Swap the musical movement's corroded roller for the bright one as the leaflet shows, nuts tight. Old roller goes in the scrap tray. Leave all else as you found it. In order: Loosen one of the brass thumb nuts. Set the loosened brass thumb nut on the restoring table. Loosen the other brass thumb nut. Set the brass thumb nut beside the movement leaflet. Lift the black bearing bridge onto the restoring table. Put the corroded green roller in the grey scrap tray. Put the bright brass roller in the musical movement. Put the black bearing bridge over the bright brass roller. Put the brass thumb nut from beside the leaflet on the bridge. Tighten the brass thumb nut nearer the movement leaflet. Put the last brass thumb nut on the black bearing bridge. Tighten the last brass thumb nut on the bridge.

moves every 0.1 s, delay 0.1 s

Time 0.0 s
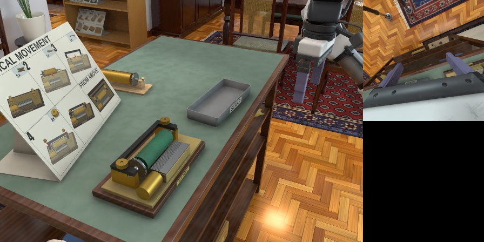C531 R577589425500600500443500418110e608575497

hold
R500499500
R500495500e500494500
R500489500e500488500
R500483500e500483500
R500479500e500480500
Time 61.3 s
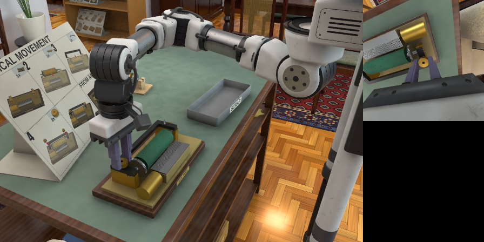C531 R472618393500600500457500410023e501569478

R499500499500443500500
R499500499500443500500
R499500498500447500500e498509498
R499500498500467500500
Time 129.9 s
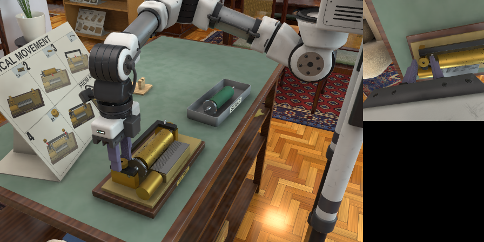C531 R471618393500600500537500593037e504551477

hold
R500499500
R500499500500499500500
R500498499500495500500
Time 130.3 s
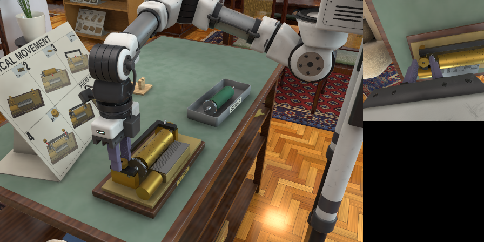C531 R471618393500600500536500593029e504551477

R500497499500489500500
R500498500500470500500
R501499500500450500500
R501500500500441500500
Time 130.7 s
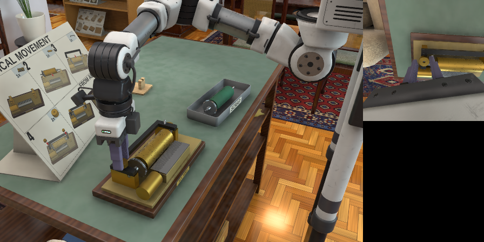C531 R471617392500600500505500600029e504552477

R500500500500440500500
R500500500500440500500
R500501500500439500500
R500501500500439500500
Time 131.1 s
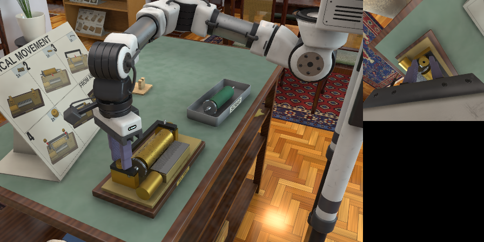C531 R472617392500600500425500566029e503557478

R500500500500439500500
R500500500500439500500
R500500500500440500500
R500500500500440500500
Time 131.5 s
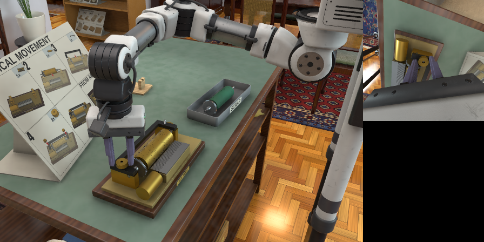C531 R472617393500600500402500482029e502561478

R500500500500439500500e498510499
R500500500500439500500
R500500500500440500500
R500500501500440500500
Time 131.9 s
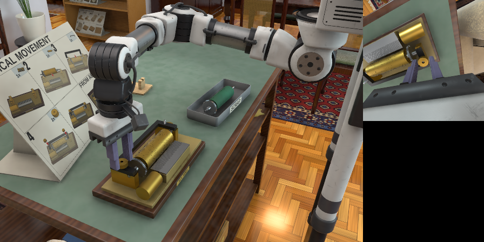C531 R472617393500600500452500412029e501565478

R500500500500439500500
R500500500500439500500
R500500499500443500500
R500501500500460500500
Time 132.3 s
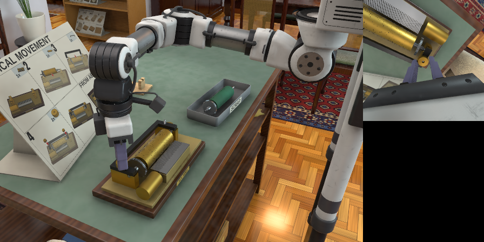C531 R472617393500600500539500408029e501568478

R500502500500480500500
R500502500500493500500
hold
hold
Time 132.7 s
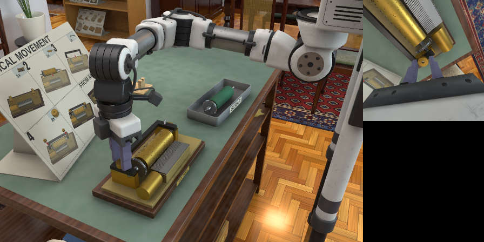C531 R471618393500600500563500422029e501569478

hold
R500500500500500500470
hold
hold
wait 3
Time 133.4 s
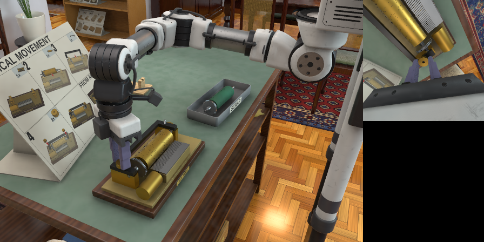C531 R471618393500600500563500422023e501569478

R500500499500512500500
R500500499500535500500
R500500500500551500500e500497499
R500500500500556500500
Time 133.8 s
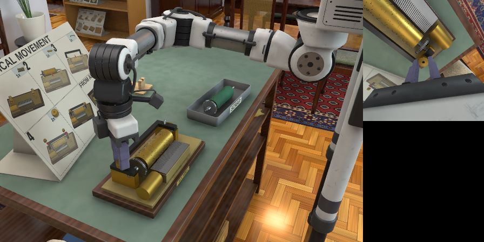C531 R471618393500600500544500410023e501568478

R500500500500557500500
R500500500500557500500
R500500500500557500500
R500500500500556500500
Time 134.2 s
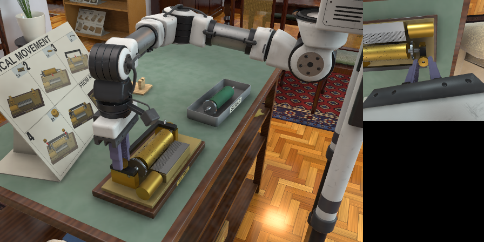C531 R472618394500600500462500407023e501566478

R500500499500556500500e500498499
R500500499500557500500
R500501499500557500500
R500501499500556500500
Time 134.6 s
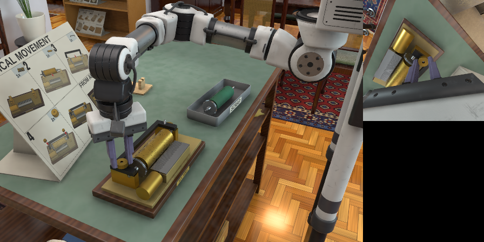C531 R472618393500600500406500466023e502564478

R500501499500556500500
R500501499500557500500
R499501499500557500500
R499501499500556500500
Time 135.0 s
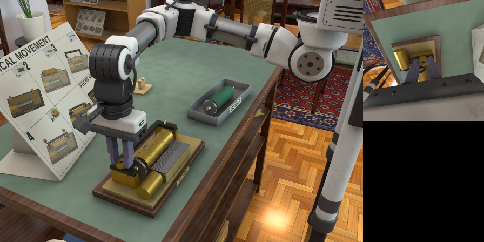C531 R472618393500600500412500547023e502560478

R499501499500556500500
R499501500500557501500
R499501500500557501500
R499501500500556500500
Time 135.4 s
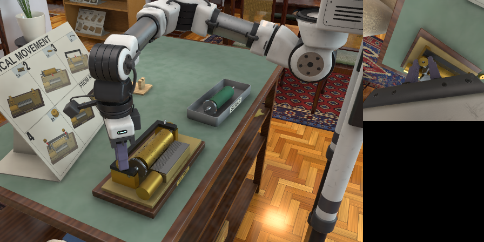C531 R472618393500600500476500597023e503556478

R499501500500544500500
R499501500500522500500
hold
hold
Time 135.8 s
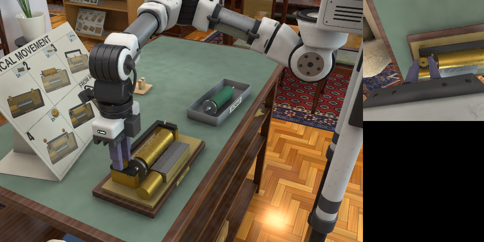C531 R472618393500600500535500594023e504552477

R499501500500500500514
R499501500500500500506
hold
hold
R500500500500499500500
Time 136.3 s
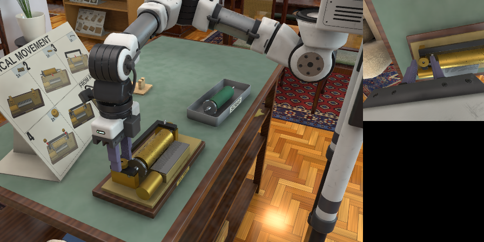C531 R471618393500600500536500593029e504552477

R500498500500496500500
R500496500500488500500
R500497500500469500500
R500499500500451500500
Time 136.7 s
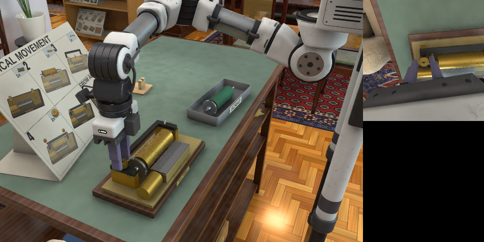C531 R471617392500600500529500596029e504552477

R500501500500442500500
R500501500500439500500
R500500500500439500500
R500500500500439500500
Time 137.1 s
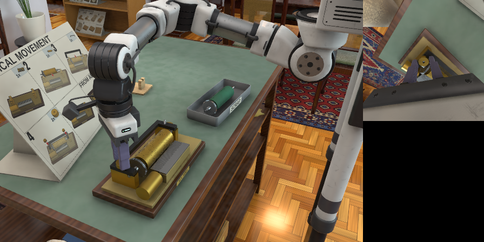C531 R472617392500600500442500581029e503557478

R500500500500439500500
R500500500500440500500
R500500500500440500500
R500500500500439500500
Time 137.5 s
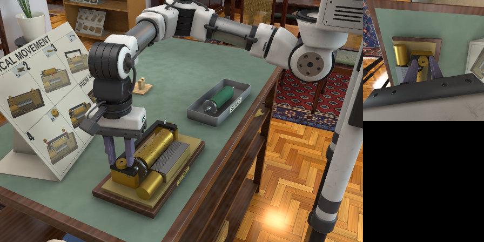C531 R472617393500600500400500505029e502561478

R500500500500439500500e498512500
R500500500500440500500
R500500500500440500500
R500500500500439500500
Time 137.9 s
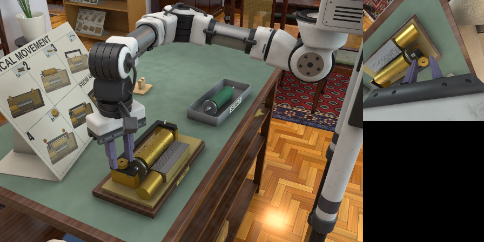C531 R472617393500600500434500425029e501565478

R500500500500439500500
R500500500500439500500
R500500500500440500500
R500500500501443500500
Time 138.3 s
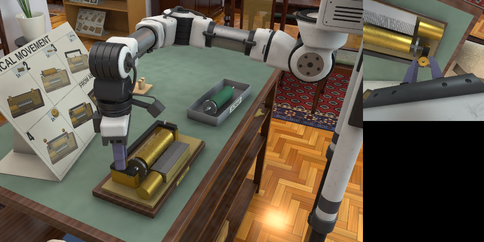C531 R472617394500600500518500402029e501568478

R500502500501460500500
R500503500500480500500
R500502500500493500500
hold
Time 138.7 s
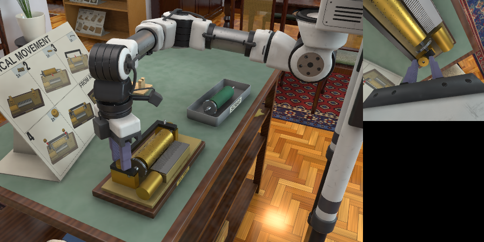C531 R471618393500600500562500421029e501569478

R500500500500500500500
hold
R500500500500500500470
hold
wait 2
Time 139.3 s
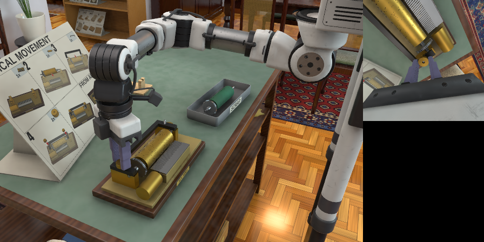C531 R471618393500600500563500422024e501569478

R500500500500504500500
R500500500500523500500
R500500500500544500500
R500500500500555500500e500498500
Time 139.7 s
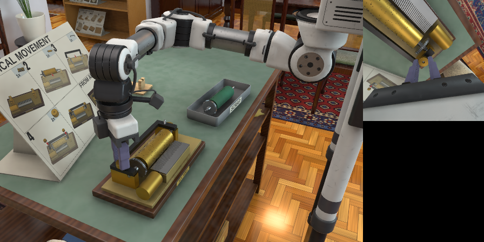C531 R471618393500600500544500410023e501569478

R500500499500556500500
R500500499500556500500
R500500499500557500500
R500500499500557500500
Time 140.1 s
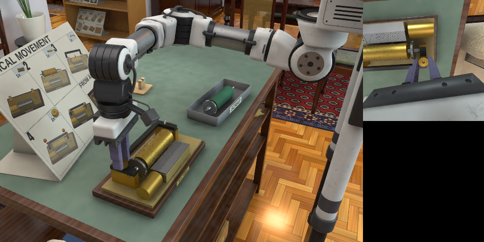C531 R472618394500600500463501407023e501568478

R500500499500556500500
R500500499500556501500
R500500499500557501500
R500500499500557500500
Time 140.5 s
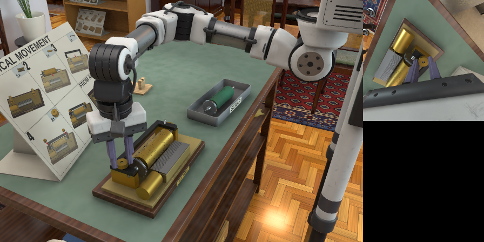C531 R472618393500600500406500466023e501564478

R500500499499556500500e501496501
R500500499499556501500
R499500499500556501500
R499500499500557500500
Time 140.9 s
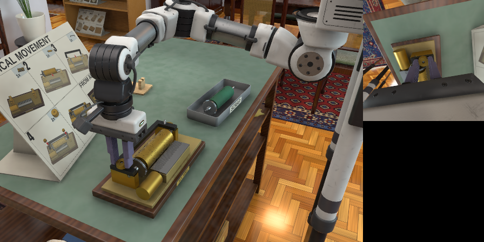C531 R472618393500600500412500547023e502562478

R499500500500557500500
R499500500500557501500
R499500500500556501500
R500500500500549500500
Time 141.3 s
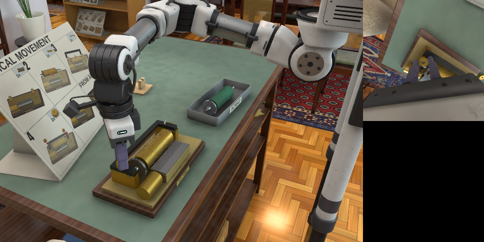C531 R472618393500600500475500597023e503557478

R500500500500542500500
R500500500500532500500
R500500500500522500500
R500500500500512500500
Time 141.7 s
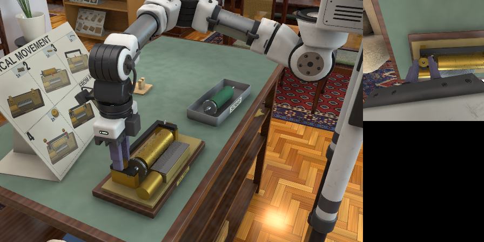C531 R471618393500600500525500597024e504554477

hold
R500500500500502500500
hold
R500500500500502500515
R500500500500501500508
R500500500500501500500
hold
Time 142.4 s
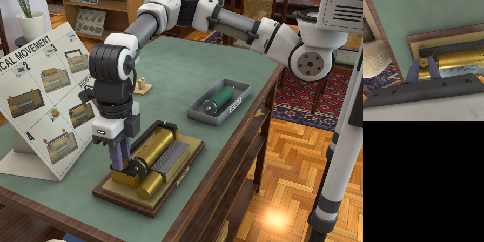C531 R471618393500600500535500594023e504553477

hold
hold
hold
hold
R500492500
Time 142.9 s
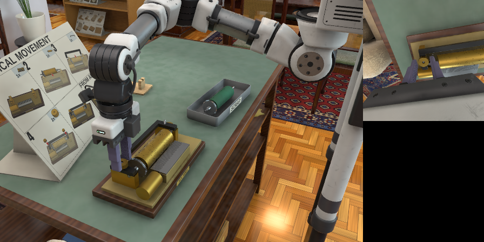C531 R471618393500600500536500593031e504553477

R500485501
R503485509500497500500e504497509
R507490520500494500500
R512495535500490500500
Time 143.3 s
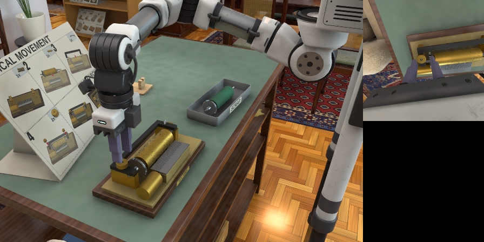C531 R472613395500600500533500594031e505551479

R516497546500487500500
R518499553500485500500
R519501556500484500500
R519501556500484499500
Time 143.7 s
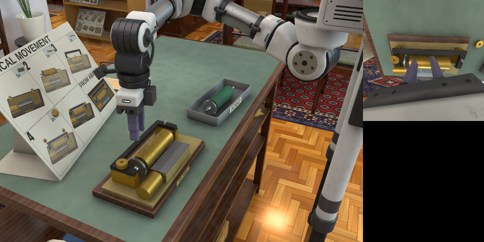C531 R479612415499600500514501599031e513551496

R519501555501484499500
R518501555501484499500e539510542
R518500555500485500500e543514541
R518502554500485500500
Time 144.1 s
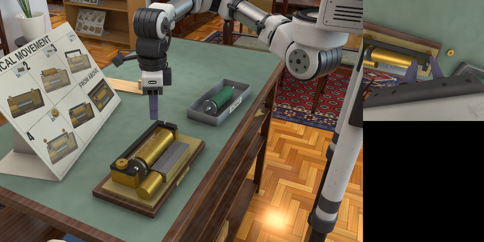C531 R488612439499600500490500600031e529554516

R518507551501485499500
R515518541501488499500
R512528529500492500500
R507530516500495500500
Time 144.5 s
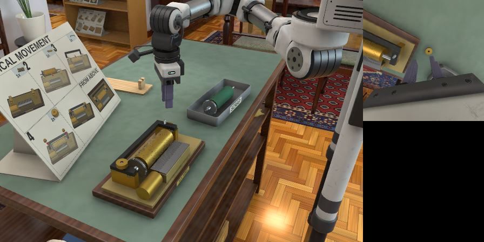C531 R495617458499600500471500596031e548560530

R503524506
R500513501
hold
R500500500
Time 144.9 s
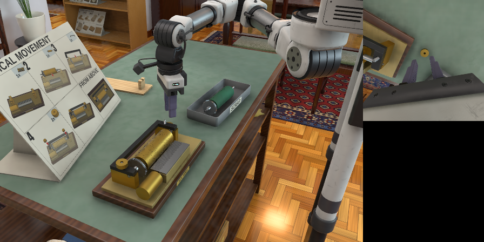C531 R496626461500600500468500595031e552566533

R500500500
R499502500500500500504
R498510501
R497519501
R498522501
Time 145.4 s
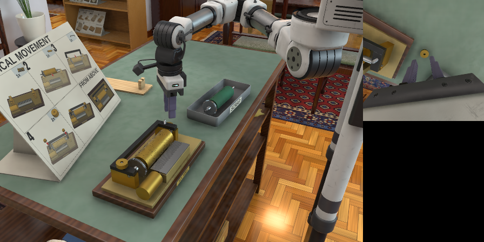C531 R496627461500600500468500595031e552567533

R499520500
R499515500
R500511500
hold
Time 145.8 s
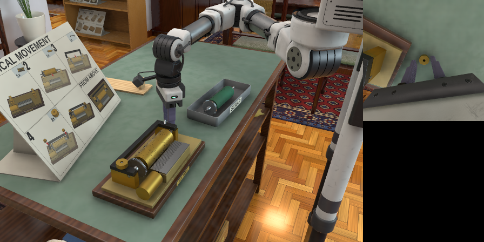C531 R495636462500600500468500595035e551571533

hold
hold
R500500500500500500464
hold
hold
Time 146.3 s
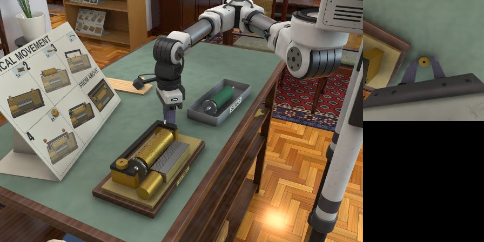C531 R495637462500600500468500595035e551571533

hold
hold
hold
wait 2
R499490500
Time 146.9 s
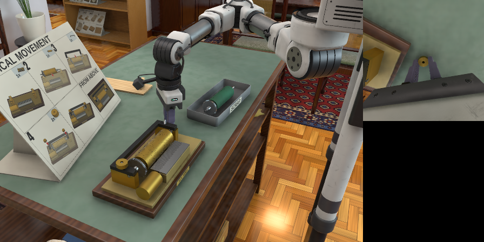C531 R495637462500600500468500595024e551571533

R499478500
R499466501500499500500
R498458500500497500500e500483497
R498454493500493500500e495483495
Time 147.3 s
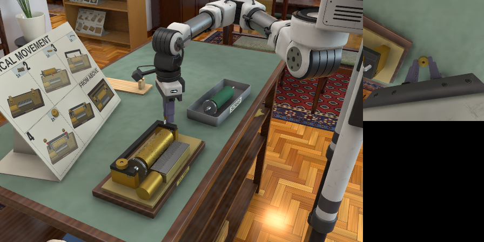C531 R495629462499600500468500595024e551567533

R499455484500487499500
R500462473500477499500
R499472465500469500500
R498486462500466500500
